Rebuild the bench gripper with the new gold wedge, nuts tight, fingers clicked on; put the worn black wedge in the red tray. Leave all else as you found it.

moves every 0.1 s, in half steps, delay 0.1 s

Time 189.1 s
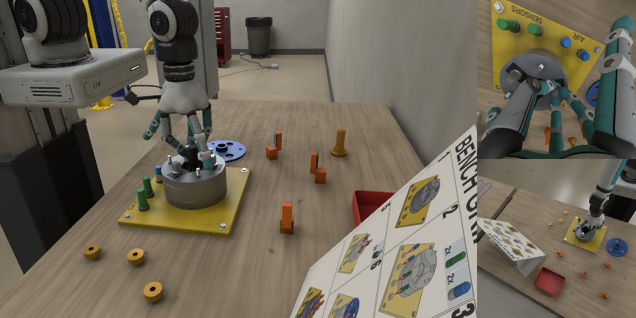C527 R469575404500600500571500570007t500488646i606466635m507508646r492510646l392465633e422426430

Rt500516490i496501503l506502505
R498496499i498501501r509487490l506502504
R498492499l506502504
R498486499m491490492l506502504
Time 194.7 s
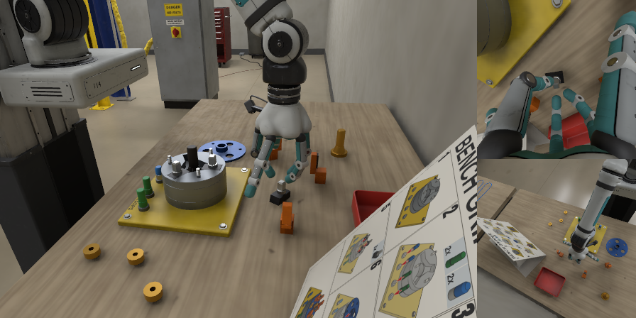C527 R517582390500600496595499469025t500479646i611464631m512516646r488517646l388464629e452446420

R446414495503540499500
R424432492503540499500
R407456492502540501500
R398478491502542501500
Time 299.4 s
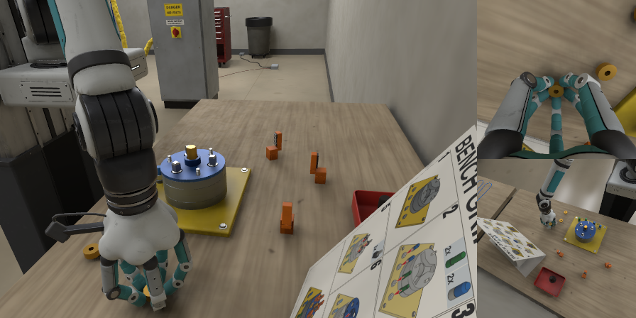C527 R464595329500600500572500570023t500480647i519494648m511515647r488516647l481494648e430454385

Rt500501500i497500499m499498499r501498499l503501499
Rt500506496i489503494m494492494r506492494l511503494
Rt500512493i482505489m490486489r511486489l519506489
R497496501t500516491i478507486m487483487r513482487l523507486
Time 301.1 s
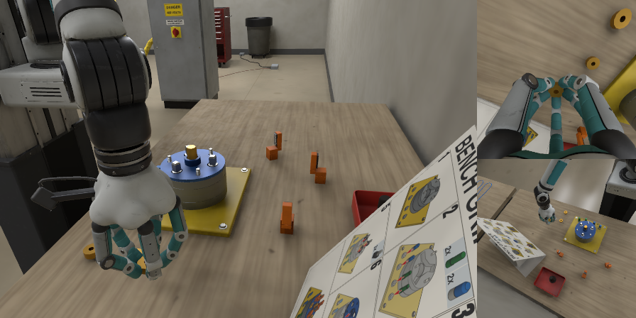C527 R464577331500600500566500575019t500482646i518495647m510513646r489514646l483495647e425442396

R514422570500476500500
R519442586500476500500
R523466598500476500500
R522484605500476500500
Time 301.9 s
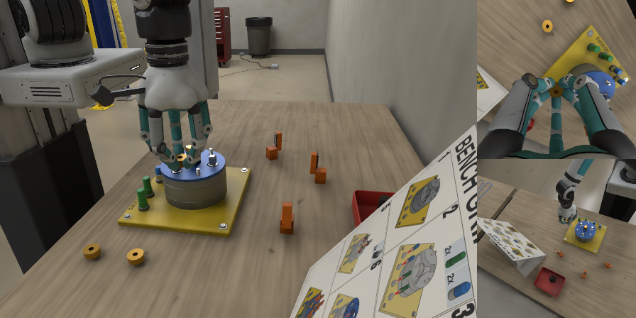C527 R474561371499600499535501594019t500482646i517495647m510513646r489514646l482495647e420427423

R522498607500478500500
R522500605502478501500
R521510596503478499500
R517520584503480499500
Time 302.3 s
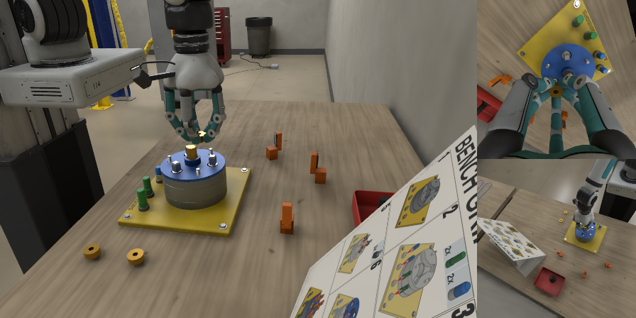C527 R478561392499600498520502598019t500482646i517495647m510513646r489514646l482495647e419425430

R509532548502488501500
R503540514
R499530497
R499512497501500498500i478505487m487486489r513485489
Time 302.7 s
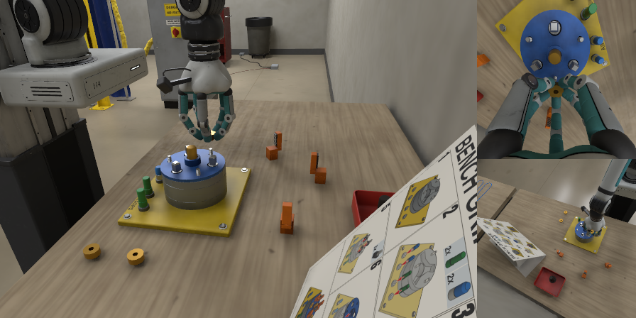C527 R481568404498600498510502599019t500482646i517495647m510513646r489514646l482495647e423426432

R498502499
R498500499
hold
hold
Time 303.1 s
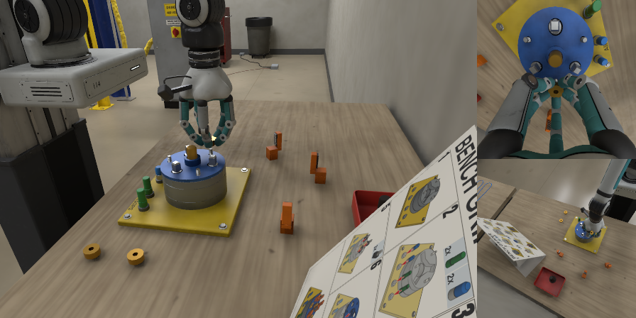C527 R481570404499600498510502599019t500482646i517495647m510514646r489514646l482495647e425427431

hold
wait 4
R497500497
hold
hold
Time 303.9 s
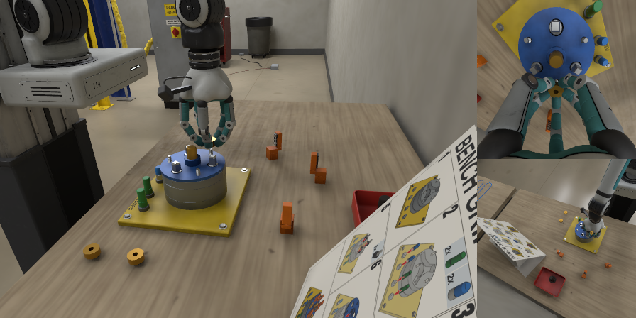C527 R481570403499600498510502599019t500482646i517495647m510514646r489514646l482495647e425427431

hold
R496502500
R496508500501500498500
R498512499
R498510499
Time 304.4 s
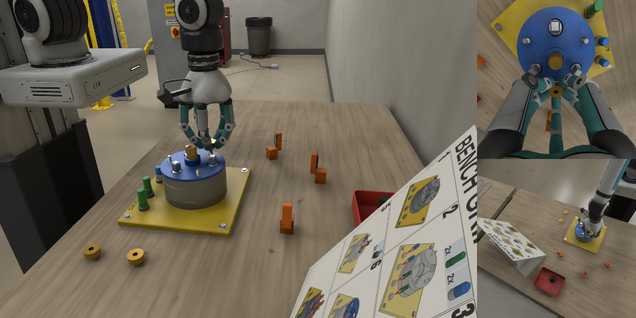C527 R481572403500600499510501599019t500482646i517495647m510514646r489514646l482495647e426427430

R498510499
R496508499i478505487r514486489l524502486
R498504499
hold
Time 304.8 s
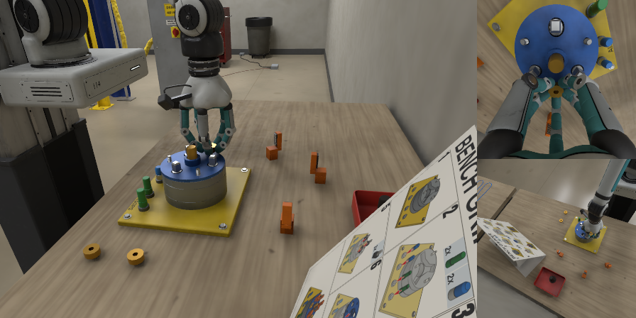C527 R481573403500600499510501599019t500482646i517495647m510514646r489514646l483494647e427428430

hold
Rt500508496i488503494m493493495r507492495l512502494
Rt500499500i499500500m500499500r500499500l501500500
Ri501500500m500501500r500501500l499500500
Rm500501500r500501500
Rt500500499i500500499m500501499r500501499l500500499
Rt500499500i501500500l499499500
Rt500495500i505498500m503504500r497504500l495498500
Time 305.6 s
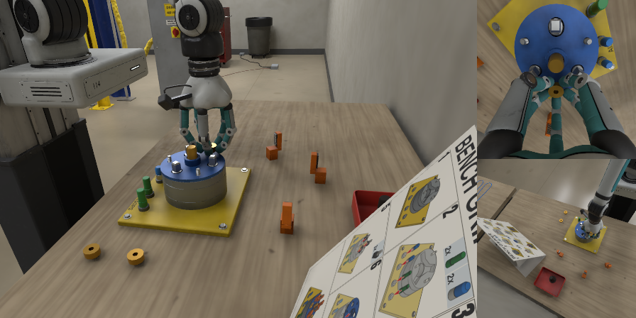C527 R481573403500600499510501599024t500479646i520494647m511515646r488516646l480494647e427428429

Rt500494500i506498499m504506500r496505500l494497499
Rr497504500l496498499
Rt500499501i502499500l498499500
Rm501501501r500501501
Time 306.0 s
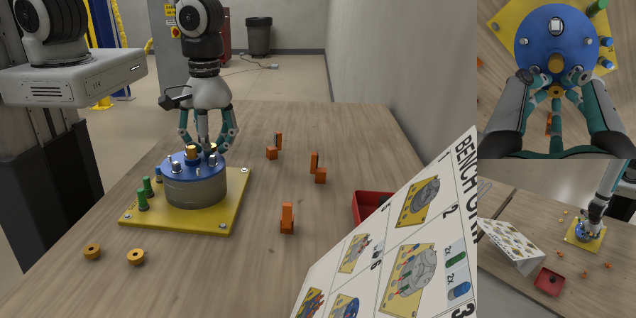C527 R481574403500600499510501599035t500474647i525492646m515521646r485521646l475492647e428428429

Rt500501500
Ri499500500
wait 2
R496486499
R497476497503500499500
R496472499
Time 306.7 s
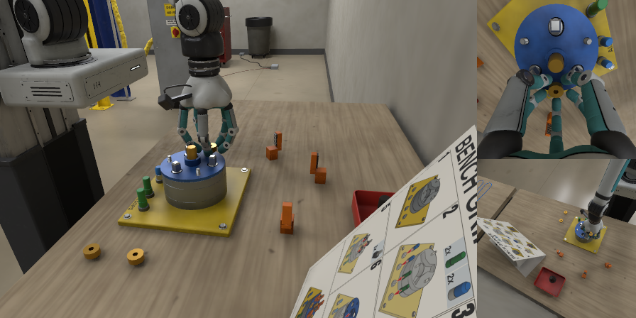C527 R481572403500600499510501599035t500475646i524492646m515521647r485521647l475492647e425427430

R498476499
R498484499
hold
hold
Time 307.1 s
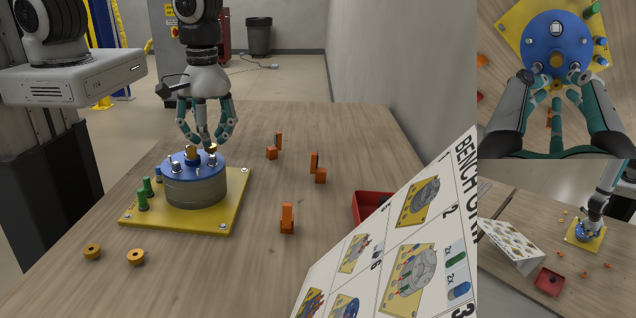C527 R481568403500600500510500599035t500475646i524492646m515521647r485521647l475492647e423426431

hold
R498500499500464500500t500503500i497501500m497497500r502497500l504502500
R498500499500426500500t500507500i494502500m495494500r504494500l507503500
R498498499500416500500t500510500i491503500m494492500r506491500l510503500
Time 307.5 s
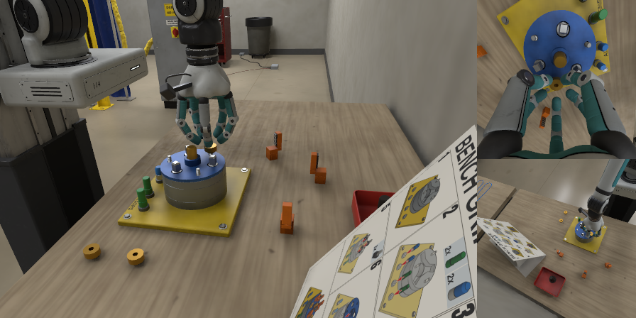C527 R481568403500600500491500600032t500476646i523492647m514520647r486520647l477492647e423426431

R498498499500416500500t500505500i495502500m496495499r504495499l506502499
R497498501500414500500t500505500i495502500m497495499r504495499l506502499
R497498501500420500500t500503499i495501498m497495498r503495498l505502498
R498498499500452500500t500511494i485505491m491487491r509487491l515505491
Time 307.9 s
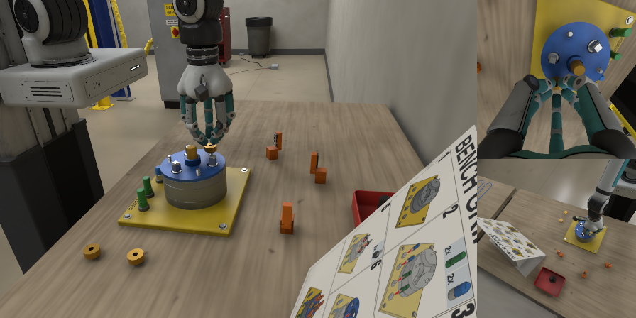C527 R481568403500600500427500568014t500485646i515495647m509512646r491512646l486495646e423426431

R498500499500484500500t500501500i498501500m499499500r500499500l501500500
Rt500505498i493503496m496494496r505494496l507502496
Rt500511494i485505490m491487490r510487490l515505490
Rt500499501i501500501m501501501r499501501l499500501
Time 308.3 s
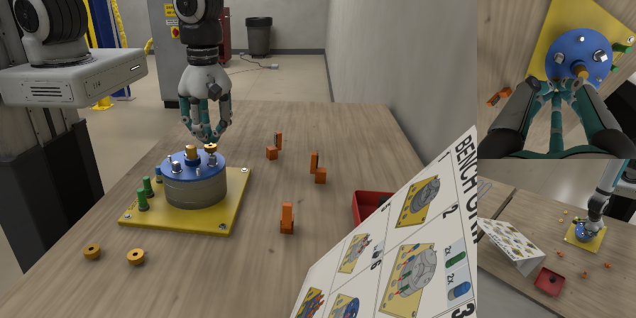C527 R481568403500600500422500563005t500489645i511496644m506508644r494509644l490496644e423426431

R498504499t500497502i504499503m502504503r497503503l496499503
R498510499
R498512499
R498512499500506500500
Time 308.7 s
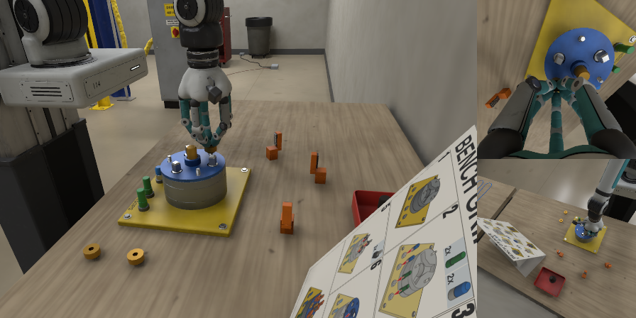C527 R481570403500600500422500563011t500487647i513496646m508511646r492511647l487496646e424427431

R498508499500542500500
R498508499500582500500r500501500
R498508499500600500500
R496508499500602500500
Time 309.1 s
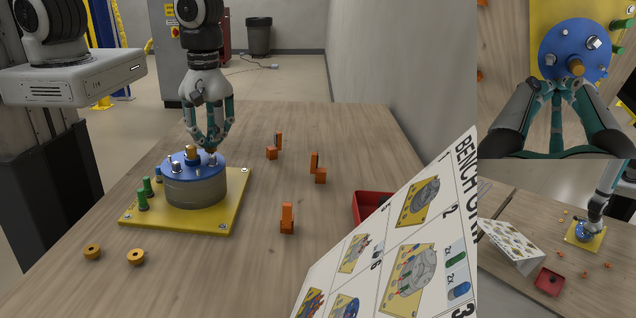C527 R481570403500600500455500589011t500486647i513495646m508511646r492511646l487496646e425427430

R496508499500602500500
R498508499500602500500
R498508499500602500500i501501501l499498501
R496508499500604500500r499500501
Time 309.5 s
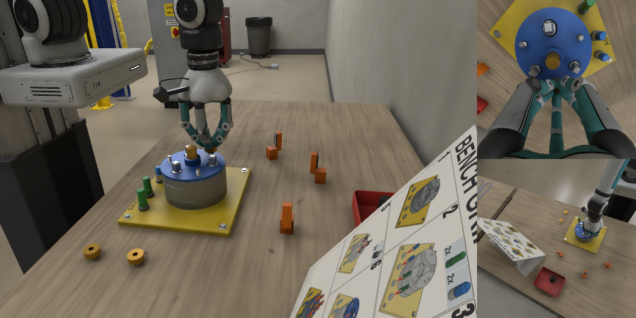C527 R481570403500600500539500592011t500486647i513495646m508511646r492512646l487497646e425427430

R496508499500604500500m500501501
R498508499500602500500
R498508499502602501500
R496508499502602501500l499498501
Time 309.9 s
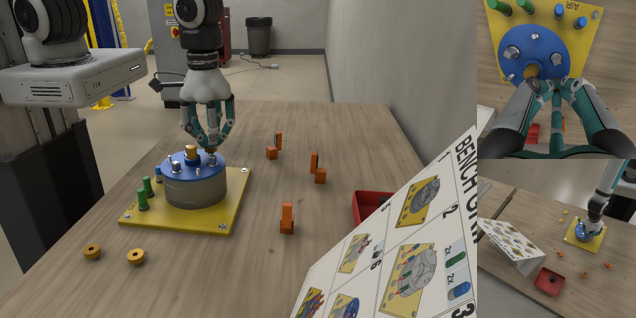C527 R481570403500600500589500546011t500486647i513495646m508511646r492511647l487496646e425427430

R496508499500602500500m501502501l499498501
R496508499499602502500i502501501
R496508499499602502500
R496508499500602500500
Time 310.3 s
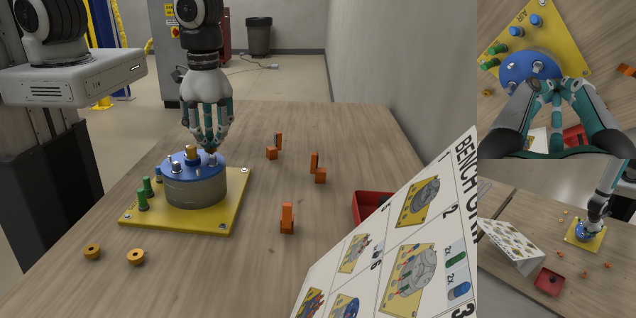C527 R481570403500600500592500462011t500486647i513495647m508511647r492511647l487496647e425427430

R496508499500602500500l498498501
R496508499502602501500i502502501
R496508500502602501500r498500501
R496508500500604500500
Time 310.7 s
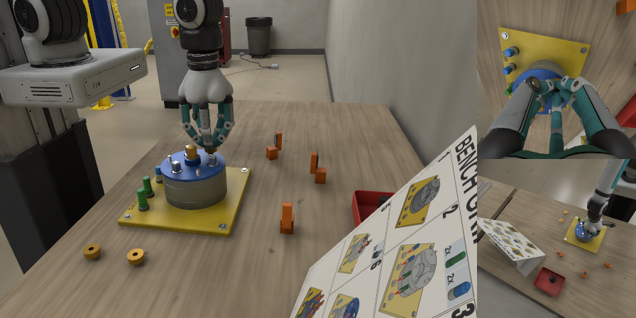C527 R481570403500600500539500408011t500486647i513495647m508511647r492511647l487496646e425427430

R496508500500604500500m501502501l498498501
R496508500502602501500
R497508501502602501500
R497510501499602502500m501503501r498501501
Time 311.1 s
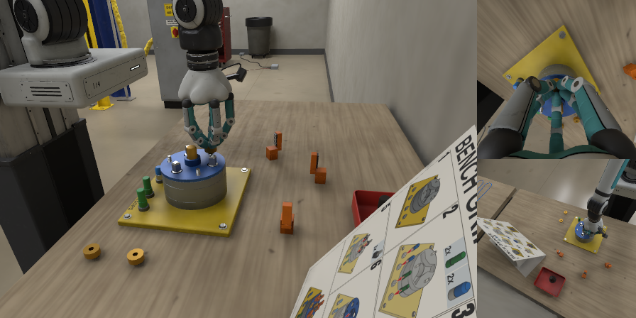C527 R481570403501600500472500404011t500486647i513496647m508511647r492511647l487495646e425427430

R497510501500602500500i503501501
R496508500502602501500
R496508499502602501500
R498508499500602500500m501500500
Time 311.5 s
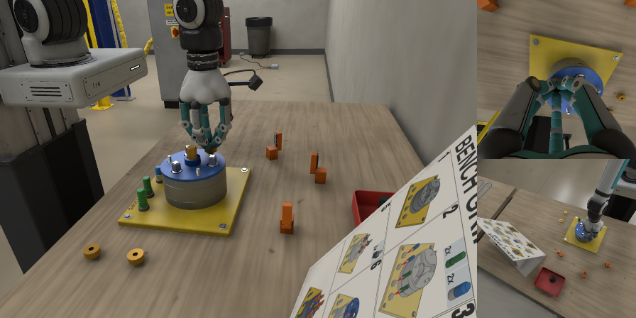C527 R481570403500600500408500460013t500486647i513496646m509513647r492511646l487495646e425427430

R497508501500602500500m500498499
R497508501500594500500
R498508499500556500500
R498508499500518500500m499499500l498499502
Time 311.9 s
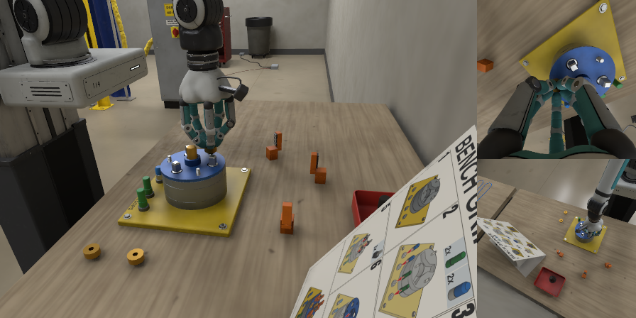C527 R481570403500600500402500519012t500486647i513496646m509512647r492511646l487495646e425427430

hold
hold
R498502499i503501501r497501501
R496496499500494500500l497499501
R496496499500458500500
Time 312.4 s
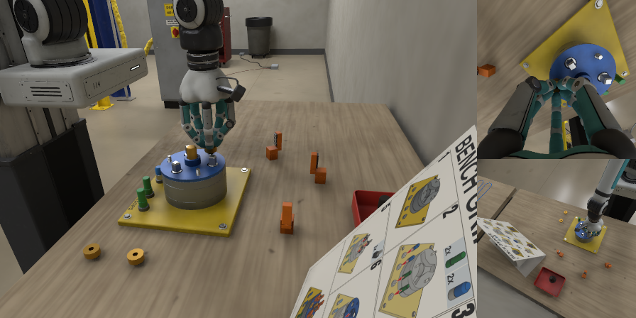C527 R481570403500600500402500522012t500486647i515497647m508511647r491511647l487495647e425427430

R498496499500418500500i499499500r501500500l499500500
R498498499500402500500l501501499
R498498499500400500500i498499499
R497498501500398500500
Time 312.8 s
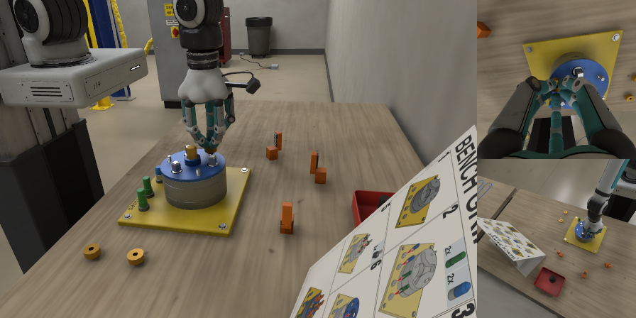C527 R481570403500600500412500453012t500486647i514496647m508511647r491512647l486495647e425427430

R498498499500398500500
R498500499500400500500l501500500
R498500499501400498500
R498498499501400498500
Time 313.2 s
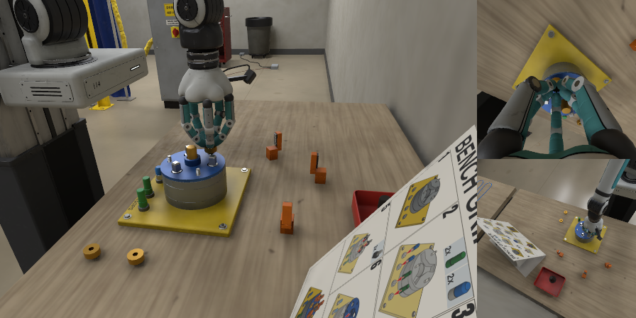C527 R481570403500600500461500408012t500486647i514496646m508511647r491512647l486495647e425427430

R498498499500400500500
R498500499499398502500
R498500499500398500500
R498498499500400500500
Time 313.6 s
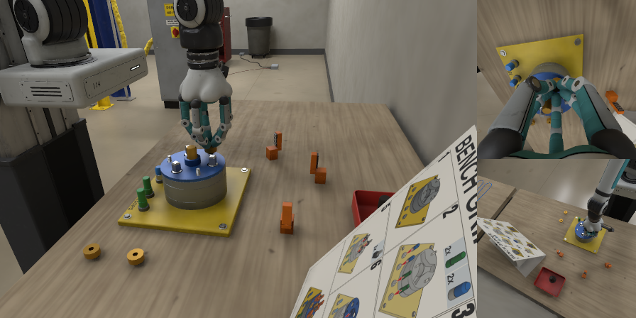C527 R481570403500600500546500411012t500486647i514496646m508511647r491512647l487495647e424427430

R498498499500400500500
R497498501500400500500
R498500499500400500500
R498500499500398500500
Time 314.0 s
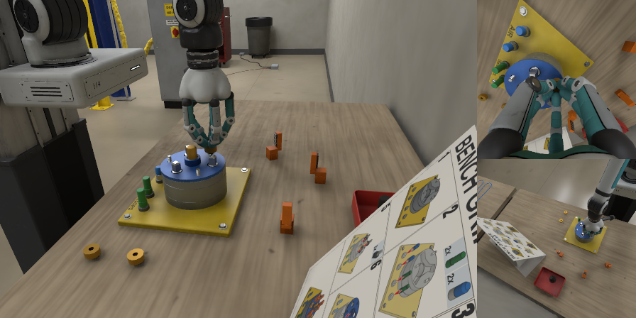C527 R481570403500600500595500469012t500486647i514496646m508511647r491512647l487495647e424427430

R498498499500398500500
R498498499500400500500
R496498499500400500500
R496498499500400500500
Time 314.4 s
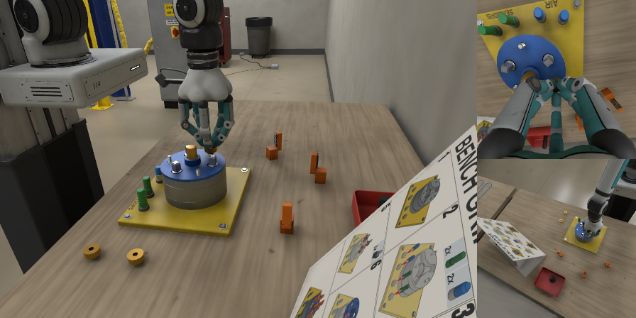C527 R481570403500600500589500545012t500486647i514496646m508511647r491512647l487495647e424427430

R498500499500400500500
R498500499500398500500
R497498501500398500500
R497498501500400500500
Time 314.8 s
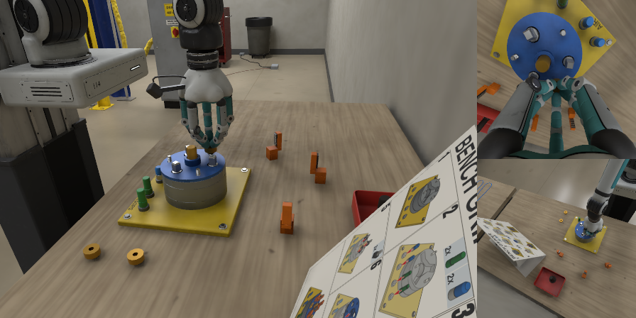C527 R481570403500600500532500595012t500486647i514496646m508511647r491512647l487495647e424427430

R498498499500400500500
R498498499500398500500
R498500499500398500500
R498500499501400498500
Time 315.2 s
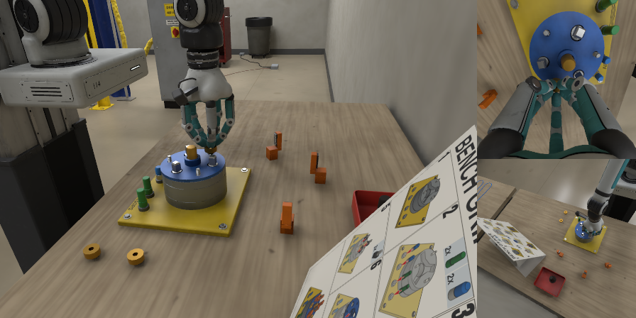C527 R481570403499600500456500590012t500486647i514496646m508511647r491512647l487495647e425427430

R498500499501410498500
R498506499500446500500
R498510499500494500500
R498508499500546500500
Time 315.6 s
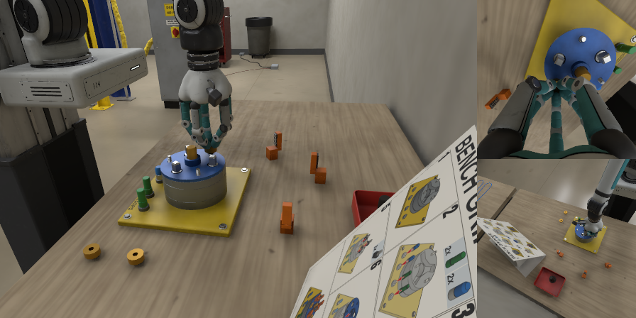C527 R481570403500600500424500565012t500486647i513496646m508511646r491512647l487496646e425427430

R498508499500584500500
R498508499500600500500
R498508499500604500500i500500501
R498508499500604500500
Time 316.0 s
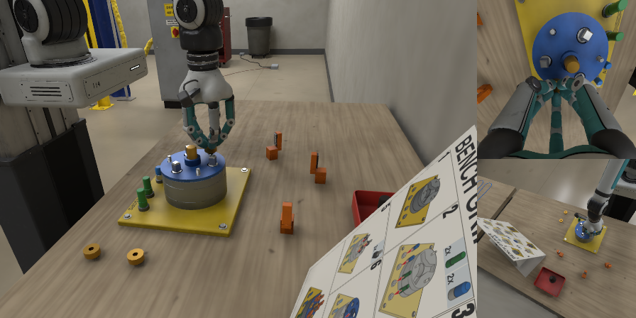C527 R481570403500600500474500597012t500486647i513496646m509511646r491512647l487496646e425427430

R496508499500604500500m499501501
R498508499500604500500
R498508499500604500500m499502501
R498508499500604500500
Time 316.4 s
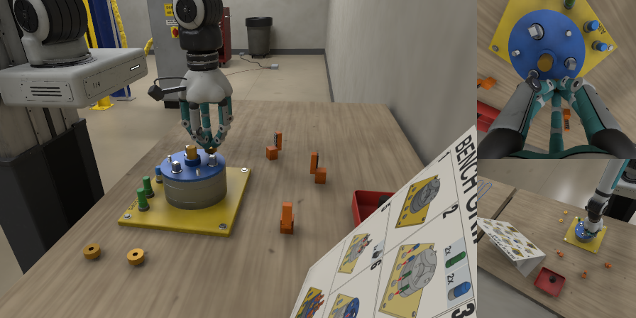C527 R481570403500600500550500587012t500486647i512496646m508510646r491512647l487496646e425427430

R498508499502604501500i502500501l500498501
R499508497502604501500
R496508499500604500500
R496508499500602500500l499498501
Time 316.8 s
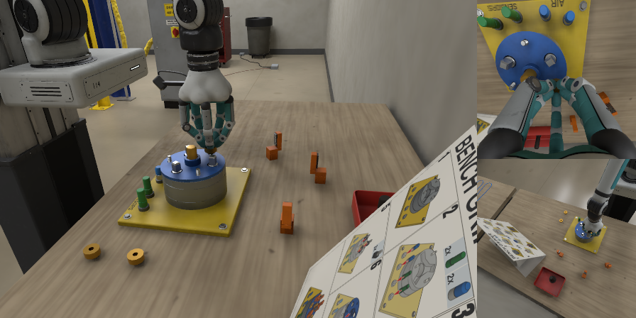C527 R481570403501600500599499517012t500486647i513496646m508511647r491512647l487496646e425427430

R496510499500602500500
R496510499499604502500i502500501m499503501
R496508499501604503500l498498501
R496510499502604501500
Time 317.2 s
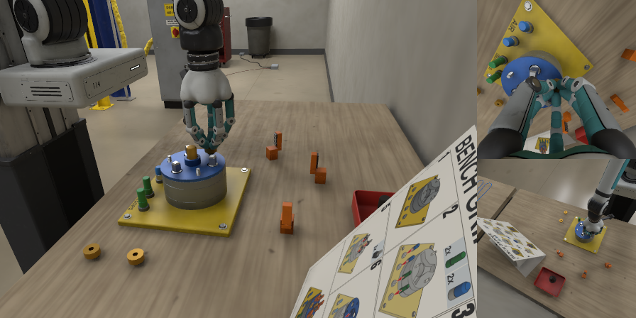C527 R481570403500600500587500451012t500486647i513496646m508511646r491512647l487496646e425427430

R496510499500604500500l498497501
R496508500500604500500
R496508500500604500500m499504501
R496508500502602501500i503500501
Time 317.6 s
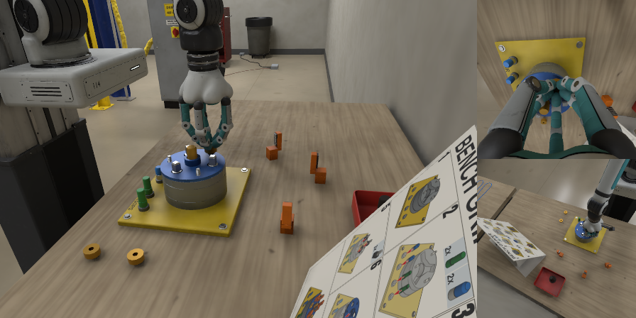C527 R481570403501600500518500402012t500486647i513496646m508511646r491512647l487496646e425427430

R496508500502602501500
R496508500499604502500
R496508500499604502500l498497502
R496508500502604501500
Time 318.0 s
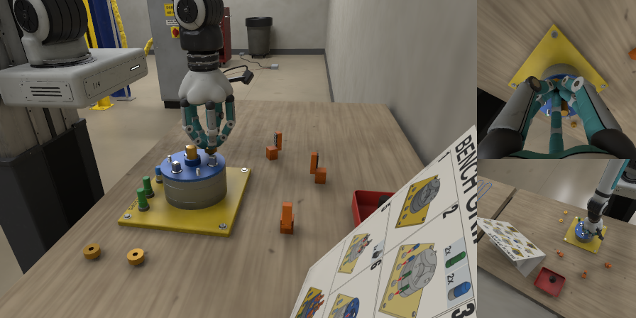C527 R481570403500600500444500417012t500486647i513496646m508511646r491512647l487496646e425427430

R496508500502604501500i503499502
R496508500500604500500l497497502
R497508501500604500500m500504502
R497508501500604500500
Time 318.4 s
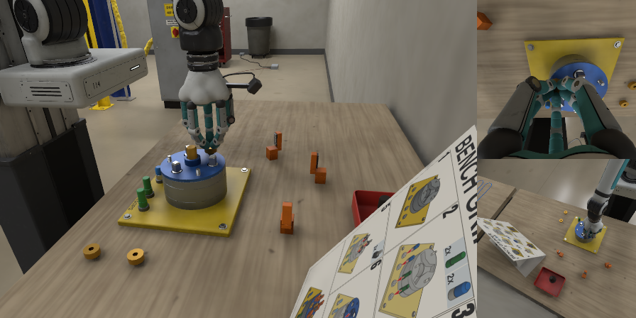C527 R481570403500600500402500481012t500486647i513496646m508511646r491512647l487496646e425427430

R497508501500590500500
R497508501500550500500
R498508499502516501500l496497502
R498508499502504501500
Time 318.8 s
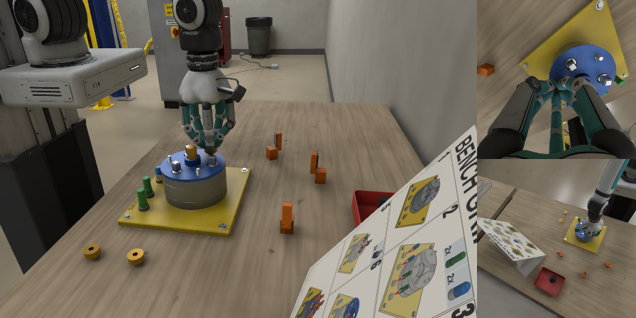C527 R481570403500600500402500521012t500486647i513496646m508511646r491512647l487496646e425427430

hold
R497506501m501504502
R497500501i504498502
R497496501500488500500
R497496501500450500500i502499501
